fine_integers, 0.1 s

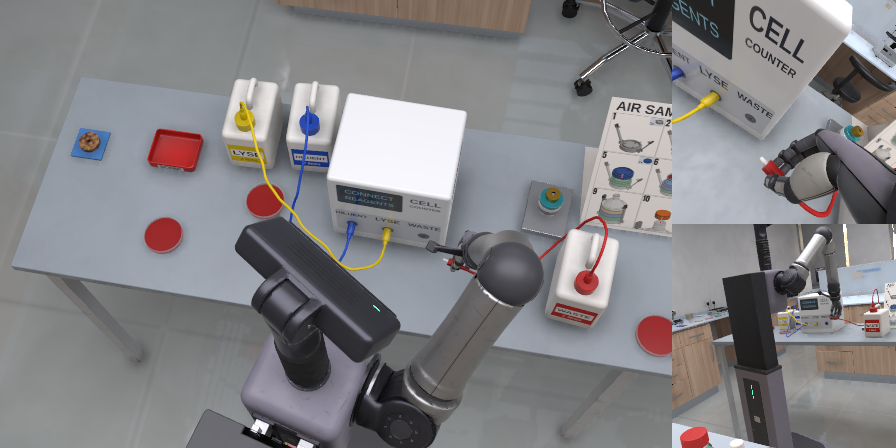R 427 -117 969, -30 21 -93, 95 6 -30, 10, tips 14 28 105, 17 51 106, 4 50 105, -11 45 102. Base. Camera -214 -244 2538, 36 22 -91, 41 -91 -6
42676,-11733,96870,-19341,-19810,931,999,1371,2819,10463,1729,5110,10561,371,5045,10529,-1072,4529,10215,0,0,0

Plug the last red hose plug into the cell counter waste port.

41523,-10819,97432,-20402,-17341,1352,0,1422,4409,9892,1687,4029,10177,391,4542,10342,-1017,4352,10132,22,9,3
